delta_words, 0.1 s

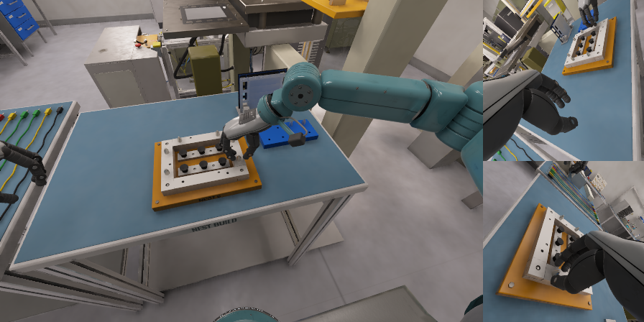R -6 379 340, -4 100 5, -99 -5 10, 17, tips 15 30 124, 24 61 125, 6 62 125. L -397 308 196, 2 100 3, -52 4 -85, 29, tips 15 -25 124, 23 -69 125, 6 -69 126. Base. Head -14 50. Camera 445, 0 77 64, 100 0 0

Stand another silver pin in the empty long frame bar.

R right 8 up 22 away 7 open 5t500498500i500503500m500503500 L open 1t500500500i500500500m500500500 B500500500
